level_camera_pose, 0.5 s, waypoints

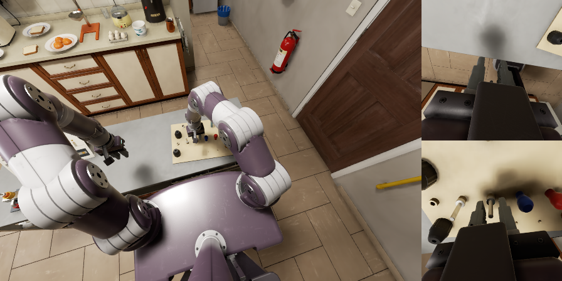R -84 840 455, 0 100 0, 97 0 26, 26. L -406 666 273, -1 100 0, 96 1 27, 26. Base. Camera 1714, 0 89 46, 100 0 0
R479710364500600500597500526026 L399666318499600500596501527026 B500500500

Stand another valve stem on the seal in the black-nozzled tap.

R479710364500600500596500526011
